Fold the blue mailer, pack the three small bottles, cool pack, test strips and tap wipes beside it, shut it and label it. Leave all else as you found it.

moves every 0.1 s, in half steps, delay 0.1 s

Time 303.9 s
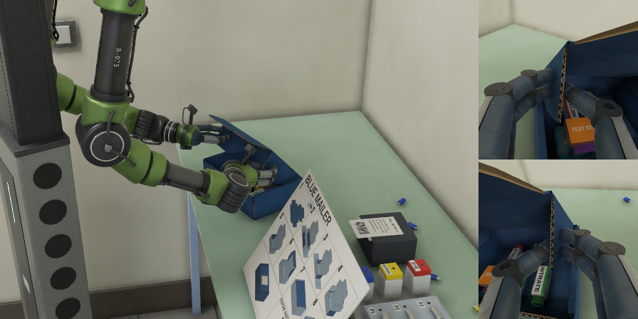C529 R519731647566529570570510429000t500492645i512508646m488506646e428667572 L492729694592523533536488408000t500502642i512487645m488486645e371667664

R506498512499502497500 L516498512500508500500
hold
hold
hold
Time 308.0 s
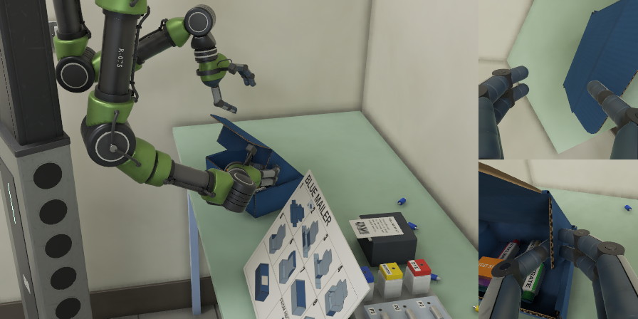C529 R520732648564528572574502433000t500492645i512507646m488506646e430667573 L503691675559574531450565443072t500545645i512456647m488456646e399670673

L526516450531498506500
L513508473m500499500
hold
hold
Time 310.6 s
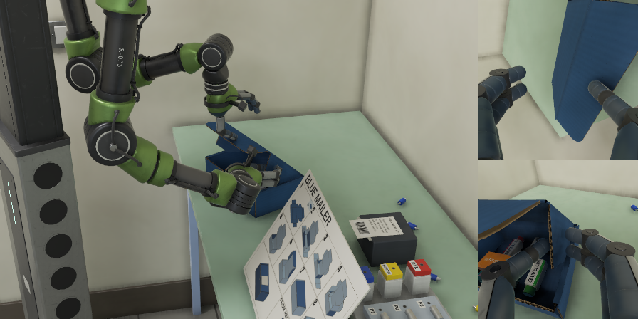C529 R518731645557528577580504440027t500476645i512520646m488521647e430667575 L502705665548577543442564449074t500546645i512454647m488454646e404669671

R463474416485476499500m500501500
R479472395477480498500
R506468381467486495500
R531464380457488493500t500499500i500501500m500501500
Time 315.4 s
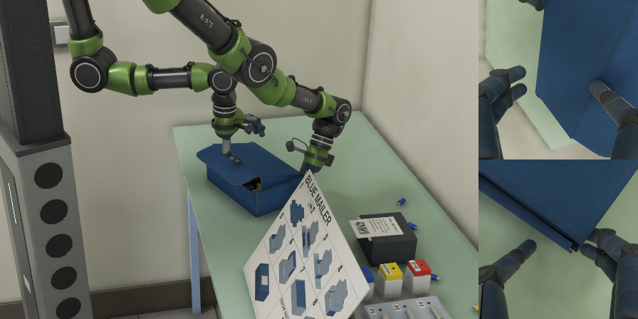C529 R544750660478593528525478594052t500465645i512534647m488534647e503644618 L506723668545580540440560447076t500548645i512454647m488454646e406669671

hold
hold
hold
R505500507503502493500 L502490501
R512496512507506486500i500499500 L503480504504500497500t500498501
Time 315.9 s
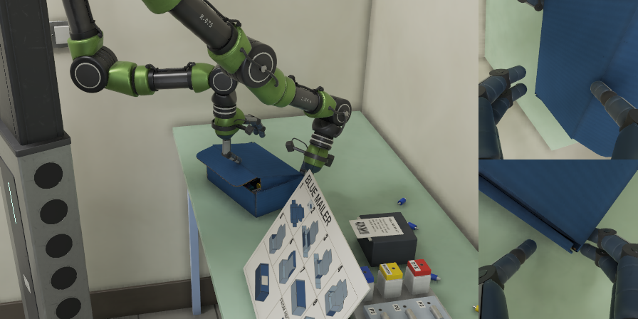C529 R544750660479593528525477594052t500465645i512535647m488534647e503644618 L506723668545580540440560447077t500548645i512454647m488454646e406669671

R516482517510512483500 L506466505
R515462510512518484500t500501500m500499500 L508454506504500495500
R513446486516526490500i500499500 L512444508505498494500
R507438457517532493500 L513440511505498494500
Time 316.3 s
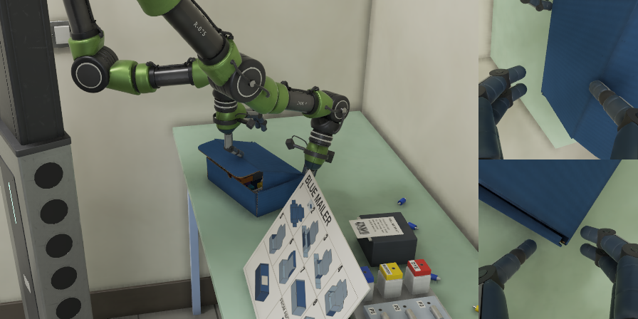C529 R547746662489593535531469590051t500466645i512534647m488534647e494653611 L508717669546578542441562449075t500546646i512454647m488454646e407669671

R501434428521540492500t500504499i500496499m500497499 L506440505505498494500
R491434407524546492500t500502500i500498500m500498500 L498442499503500493500
R475440395527552491500t500504500i500497500m500497500 L486446491t500501499
R459450392529554490500t500501500m500499500 L476450484
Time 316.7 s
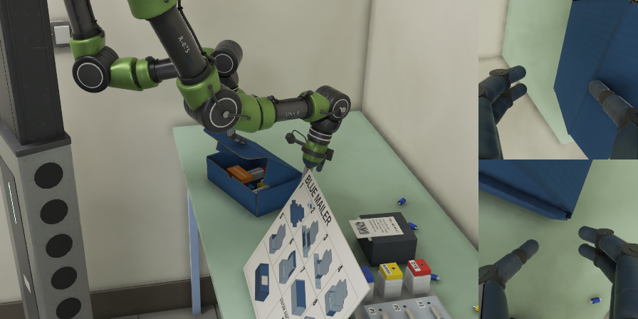C529 R547736649503588547549457576046t500468645i512532647m488531646e479664595 L509708669549576543444565450075t500546646i512454647m488454646e407669671

R442462395531556491500t500503500i500497500m500497500 L471456482502500496500t500501500
R430472400535558492500t500500501i500499500m500499500 L471466482
R419482410538562498500 L476476486502500496500
R411490422546562506500t500501500i500499500 L482484491
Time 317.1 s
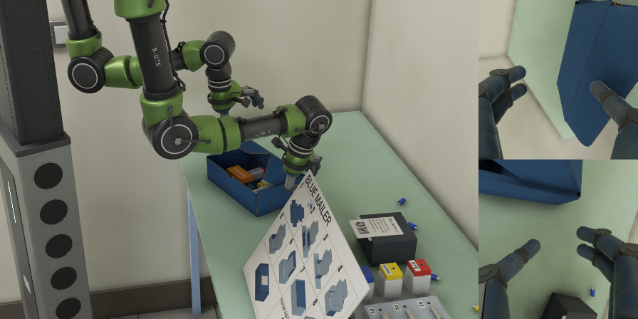C529 R538730633524578558567444548043t500470646i512530647m488530646e455670581 L504702666550574544445567450076t500547646i512454647m488454646e404669671

R407502440556562518500t500501500m500499500 L490490497
R406510460569562527500m500500501
R407518486581562534500t500504499i500497500m500497500
R411520510592562540500t500502500i500498500
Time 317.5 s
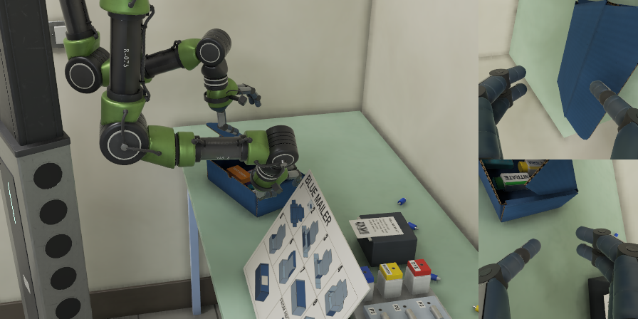C529 R523731625537559572584445502040t500471646i512528647m488529647e433668578 L503700666551574544445567450076t500547646i512454647m488454646e404669671

R418518536599558539500t500504499i500497499m500497499
R425514555602556538500t500501500i500499500m500499500
R433506566596552535500m500499500
R442502565585544532500t500499500
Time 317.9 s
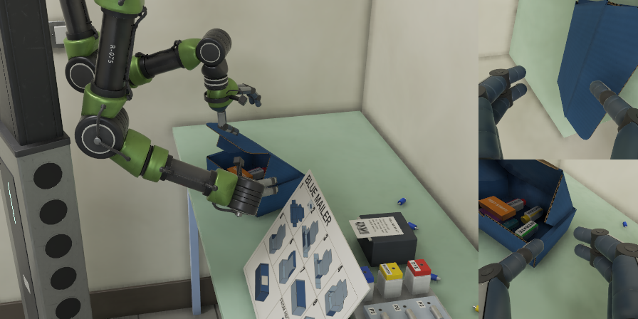C529 R511733633552526581585477452036t500474645i512526646m488527646e425666580 L503700666551574544445567450076t500547646i512454647m488454646e404669671

R459502545558530523500
R476502522532516513500
hold
R496500503
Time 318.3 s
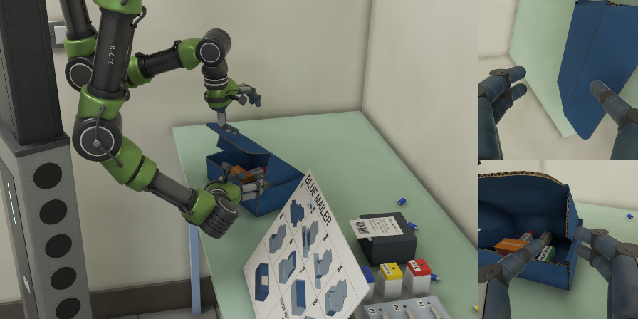C529 R506733639561512578579499438036t500473645i512526646m488526646e425666577 L503700666551574544445567450076t500547646i512454647m488454646e404669671

hold
hold
R521516517506506492500t500501500i500498500m500499500
R544530532514514485500t500506499i500495499m500495499
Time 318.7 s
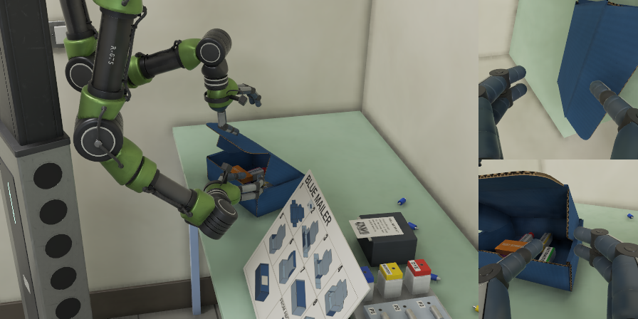C529 R507734639562510578578499438036t500473645i512526646m488526646e426666576 L503700666551574544445567450076t500547646i512454647m488454646e404669671

R562532545518518482500t500502500i500498500m500499500
R566522547516516481500t500509498i500493499m500493499
R555512542512514484500t500501501i500498501m500498501
R542504533511512487500t500503501i500496501m500496501
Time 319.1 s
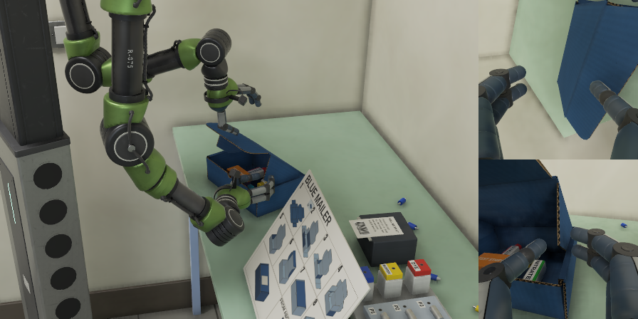C529 R517738646569496572572498431024t500480644i512521646m488521646e443669577 L504700666551574544445567450076t500547646i512454647m488454646e404669671

R524500520508510493500t500502501i500496500m500496500
R511498510504506495500t500504500i500495500m500495500
Rt500505500i500494500m500495500
Rt500504500i500495500m500495500
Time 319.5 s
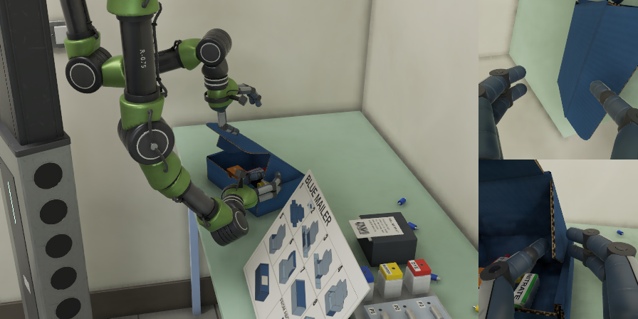C529 R521738649572491569569498428017t500483645i512516647m488517647e449670579 L503700666551574544445567450076t500547646i512454647m488454646e403669671

R498498499499502502500t500504500i500495500m500495500 L498500499
R497496501498500504500t500504500i500495500m500495500
R497494501498500504500t500504500i500495500m500495500
R499488502499500506500t500504500i500495500m500495500
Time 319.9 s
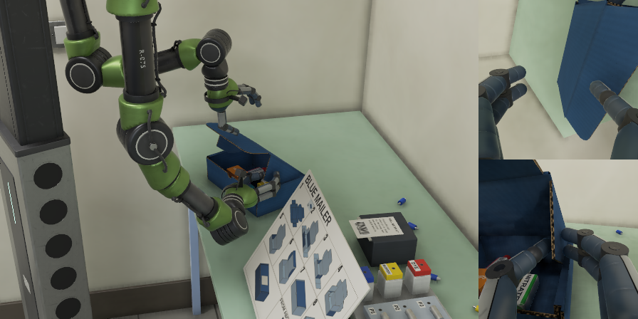C529 R521737649572493569569498427006t500487645i512511647m488511647e448670578 L504701666551574544445567450076t500547646i512454647m488454646e404669671

R499486502499500506500t500504500i500494500m500495500 L495504497
R501486503t500504500i500500499m500499499 L493512497498498504500
R499490502497498505500t500501500i500498499m500498499 L491524496497498505500
Rt500510495i500490496m500491496 L491534496497500507500
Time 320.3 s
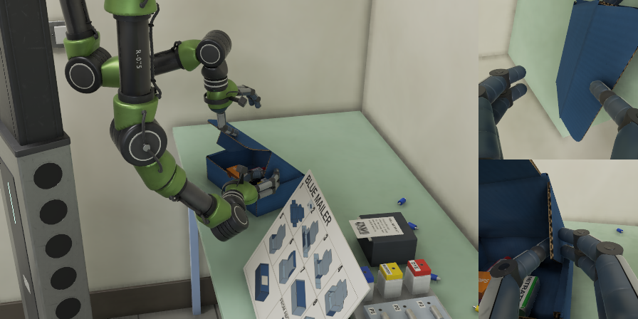C529 R521736649572495569569500427001t500490646i512509647m488509647e444670577 L503702666549575544444566450075t500547646i512454647m488454646e404669671

R498494499496500503500t500519489i500482492m500483492 L493544497496500509500
R498496499496500503500t500524485i500478489m500478489 L495548497494500508500
Ri500480489 L499548502494500508500
Rm500480490 L505548504495500506500
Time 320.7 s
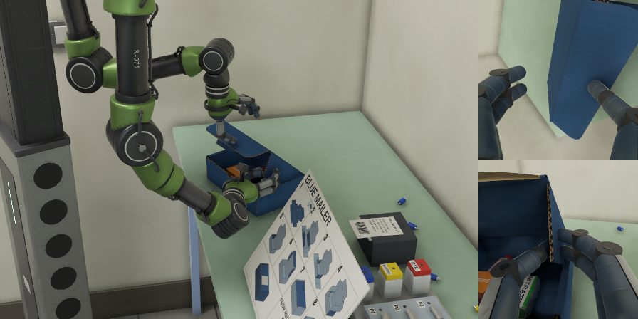C529 R521736649572498569569500428000t500492644i512506646m488507646e443669576 L502709665546579542441562448073t500545646i512454647m488454646e404669671

L511546510496500505500t500503499
Ri500481490 L515544511496500503500t500504499
L516540512t500505500
L517534515
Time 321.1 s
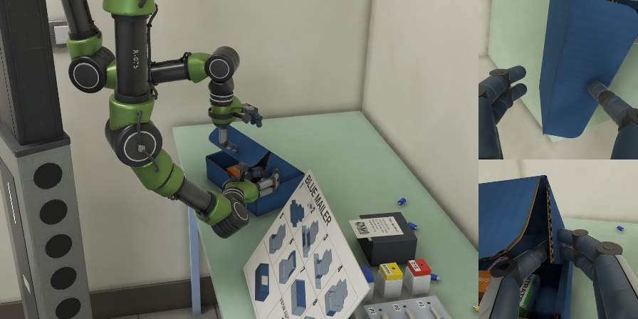C529 R521736649572498569569500428000t500492644i512506646m488507646e443669576 L505716667543581540440559446075t500546645i512454647m488454646e406669671

L515528514500500500500
L513520511
L510512507
hold
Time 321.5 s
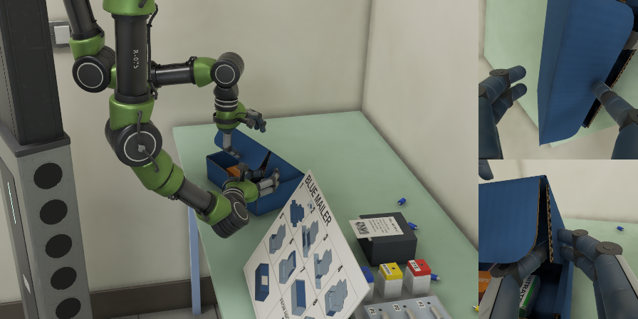C529 R521735649572498569569500428000t500492644i512506646m488507646e443669576 L507720668543581539439558446077t500549645i512454647m488454646e408669671

hold
hold
Lt500500501
Lt500499500
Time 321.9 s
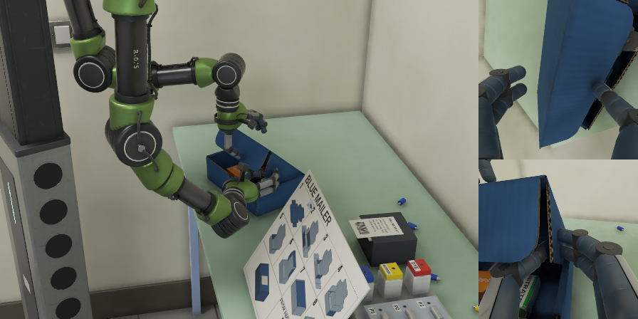C529 R521735649572498569569500428000t500492644i512506646m488507646e443669576 L507720668543581539439558446078t500549645i512454647m488454646e408669671

L494498499
L487496496
R498498499500500500500t500512494i500490496m500490496 L481490493502498496500t500499500
Rt500501500i500499500m500499500 L480486490
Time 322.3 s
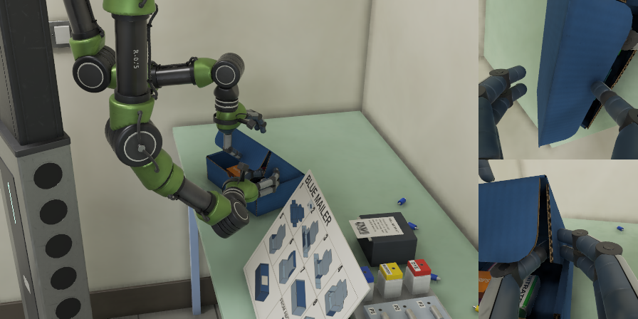C529 R521735649572498569569500428000t500492644i512506646m488507646e442669576 L506720668543581539439558446077t500548645i512454647m488454646e407669671

Rt500499500i500501500m500501500 L480482490t500499501
R496498498497498501500t500498500i500503500m500503500 L484482492
R496498498496496503500t500501499i500500499m500500499 L489486495
R496498498496492505500t500499499i500501499m500501499 L495492497503500499500t500499500
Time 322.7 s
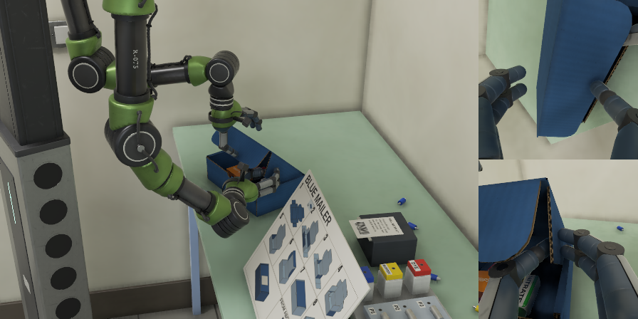C529 R521735649572499569569500428002t500489645i512508646m488509646e442669576 L503717666544581540440559446076t500548646i512454647m488454646e405669672

R491498491494488504500t500492500i500509500m500508500 L496496500
R481498480491486505500t500484500i500516500m500514500 Lt500498500
R467498467488482507500t500488501i500513501m500512501 L497498501501500498500
R453496451483478512500
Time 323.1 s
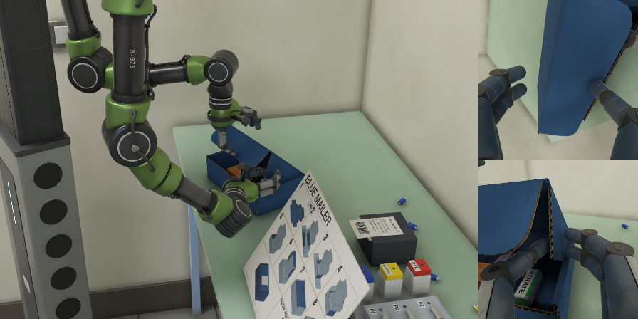C529 R519735647567504575575499433026t500477645i512520646m488520646e439669576 L503717666544580541440560446075t500547646i512454647m488454646e405669672

R451492430478480514500
R460490408472488517500m500502500
R485484393465496517500m500501500
R514474383457500515500 Lt500499499
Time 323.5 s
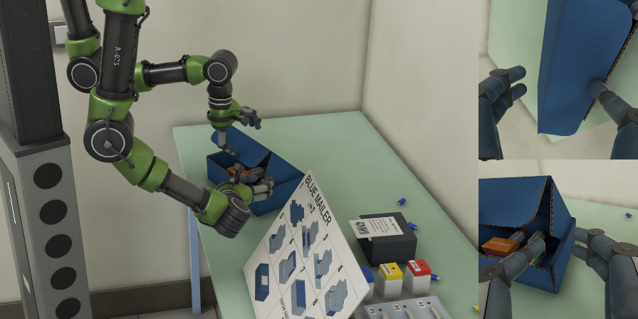C529 R512734634559520578580497441030t500476645i512523647m488523647e427667580 L503716666544580541441560446075t500547646i512454647m488454646e404669672

R539466395449494509500t500499500i500502500m500502500
R552460423439482502500
R558460463432468494500t500498500i500502500m500502500
R559460502429456486500
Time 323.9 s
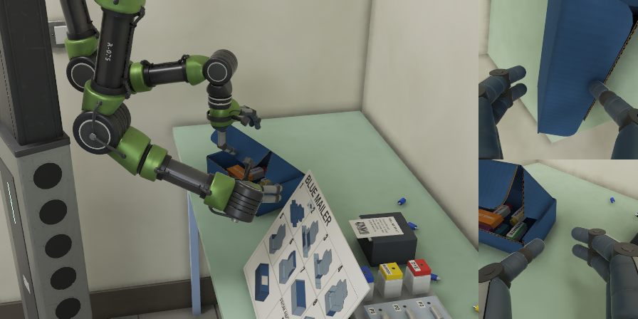C529 R519729620552545573585482451033t500474645i512524647m488524647e427667584 L503716666544580541441560446075t500546645i512454647m488454646e404669672

R559466535432448481500t500498500i500502500m500502500 Lt500500501
R558476559437442474500i500502500m500502500 Lt500501501
R559490575449438473500t500498500i500503500m500503500
R564506584460434477500t500498500
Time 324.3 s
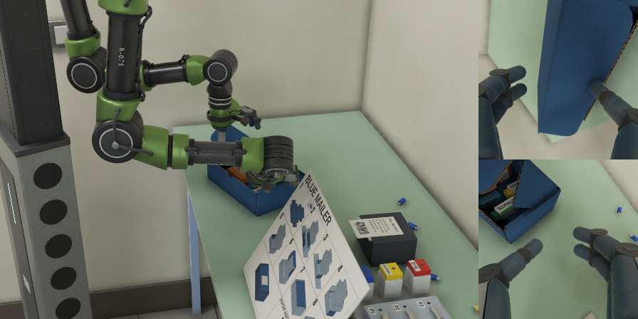C529 R528726627537565566591459489037t500472645i512526647m488527647e439669578 L503716666544580541441560446075t500547646i512454647m488454646e404669672

R569520588472430484500t500497500i500503500m500503500
R570534589480428490500t500498500m500502500
R569544588484426497500t500498500i500502500m500502500
R561552585484428501500
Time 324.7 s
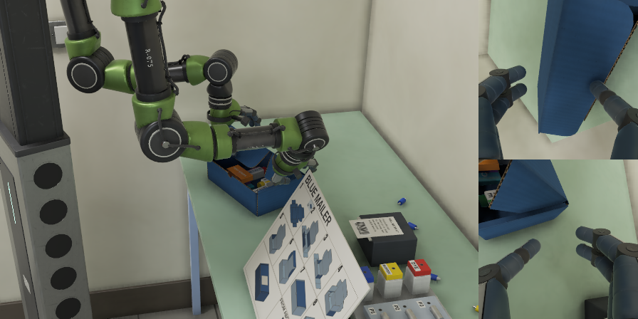C529 R539731641516572567584454530042t500470646i512529647m488529647e464669584 L503716666544580541441560446076t500547646i512454647m488454646e404669672

R552556581479430501500t500498500i500502500m500502500
R542556575476432500500t500498500m500502500
R530554567471436495500t500497500i500503500m500503500
R517552561468438489500
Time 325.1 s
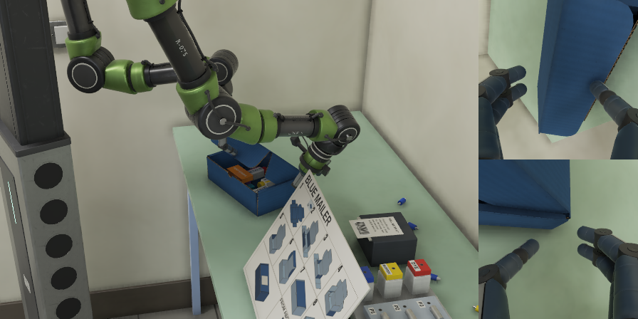C529 R547741654491580560565460564046t500468646i512531647m488531647e489660598 L503717666544580541441560446076t500547646i512454647m488454646e404669672

R504548555466438484500t500497500i500503500m500503500
R496542549466438475500
R493530539472448475500
R491518524
